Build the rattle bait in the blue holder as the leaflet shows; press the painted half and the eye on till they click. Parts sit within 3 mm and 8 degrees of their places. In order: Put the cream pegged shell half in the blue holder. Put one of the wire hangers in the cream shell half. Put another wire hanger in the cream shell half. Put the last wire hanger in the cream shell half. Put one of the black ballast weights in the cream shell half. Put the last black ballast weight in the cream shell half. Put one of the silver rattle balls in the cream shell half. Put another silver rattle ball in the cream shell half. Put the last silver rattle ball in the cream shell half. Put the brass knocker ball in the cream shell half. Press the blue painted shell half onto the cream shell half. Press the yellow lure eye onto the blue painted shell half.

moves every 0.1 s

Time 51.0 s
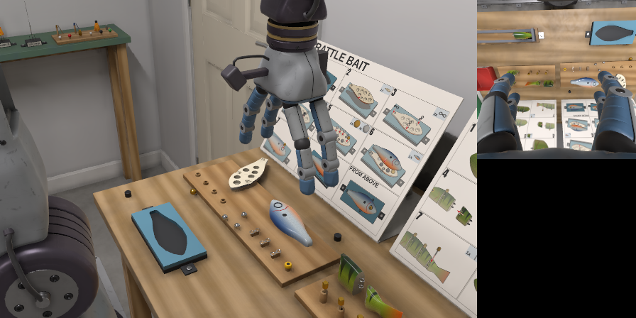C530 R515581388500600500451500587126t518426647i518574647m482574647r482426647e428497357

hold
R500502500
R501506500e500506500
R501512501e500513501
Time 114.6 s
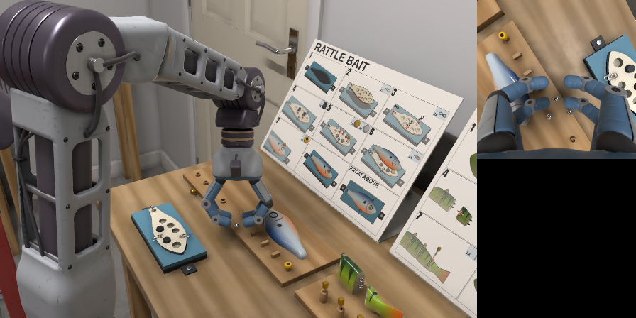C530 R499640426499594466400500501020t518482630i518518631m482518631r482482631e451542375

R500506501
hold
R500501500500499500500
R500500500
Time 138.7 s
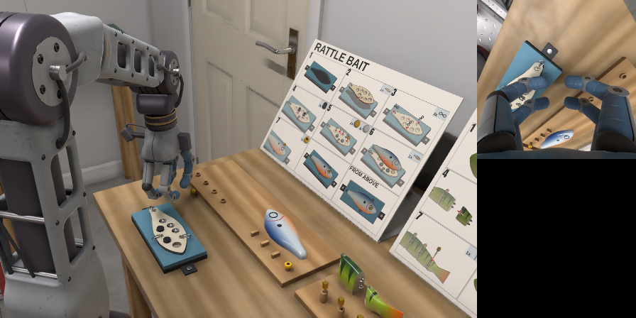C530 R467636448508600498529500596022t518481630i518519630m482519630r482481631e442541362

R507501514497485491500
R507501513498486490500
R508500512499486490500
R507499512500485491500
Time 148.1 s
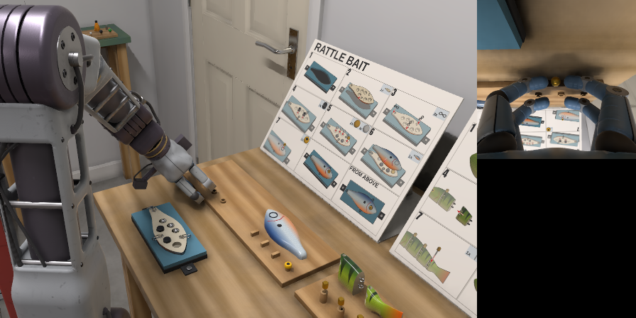C530 R479646466551581530449500586020t518482630i518518630m482519630r482481631e443542370

Rr500505500
Rt500503500i500495500m500495500r500505500
Rt500502500i500495500m500495500r500505500
Rt500503500i500500501m500495500r500505500
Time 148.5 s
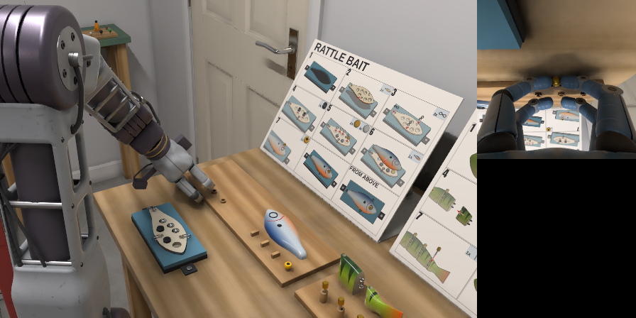C530 R479646466550581530449500586010t518487631i518513631m482513630r482488631e443542370

Rt500498500i500501500m500495500r500505500
Rm500495500r500505500
Rm500495500r500505500
Rm500495500r500504500
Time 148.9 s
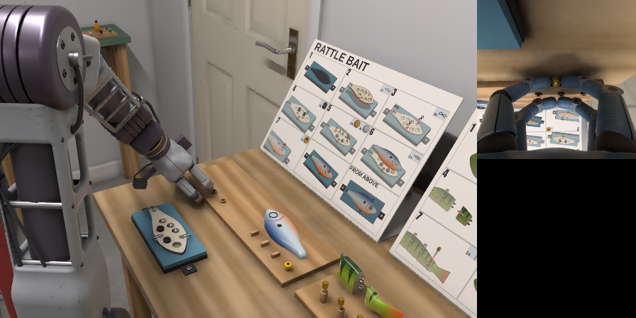C530 R479646466550581530449500586013t518485631i518514631m482508631r482493631e443542370

R500496500t500504499i500496498m500498498r500503498
R500488500500501500500t500503500i500498500m500498499r500502499
R500479494499503502500t500505500i500495500m500497499
R499474484498504505500t500505500i500496501m500497500r500502500
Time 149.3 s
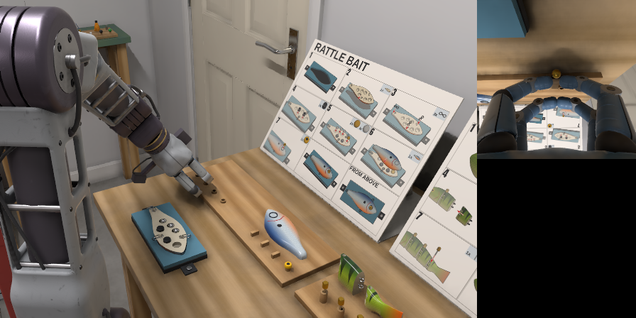C530 R479641465550582528451500587007t518488630i518512630m482507631r482494631e443541367

R498478471496506507500t500505500i500495500
R498487458495507509500t500505500i500495500
R498495450495507510500t500502500i500498500m500498499r500502499
R498499447496508510500t500501499i500497498m500495497r500506497
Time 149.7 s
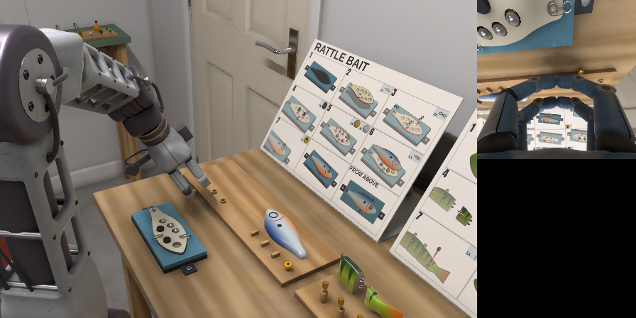C530 R478635448542589519459500591000t518494631i518507631m482506632r482493632e441542350

R498500447496508510500t500501499i500497498m500494497
R498501448495508510500
R498503451496508509500
R498506457497507508500
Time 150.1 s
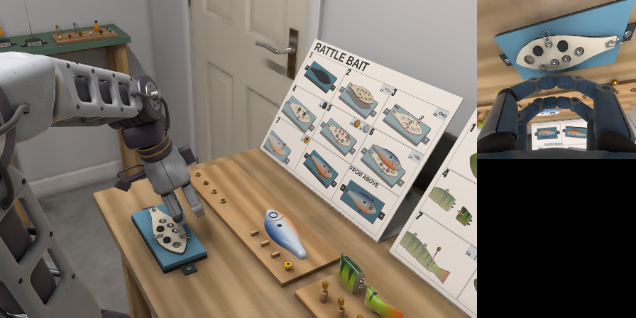C530 R477636426530595510470499595000t518493630i518507630m482506631r482494632e434546333

R499509469497505507500
R499511485
R500510494499501502500
R500506498499501501500
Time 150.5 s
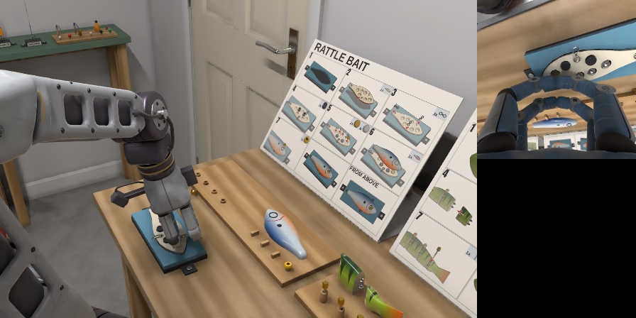C530 R476640417524597507475499597000t518493630i518507630m482506631r482494632e430547329

hold
hold
hold
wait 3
R501491503501499499500t500500499i500499499m500496498r500504498
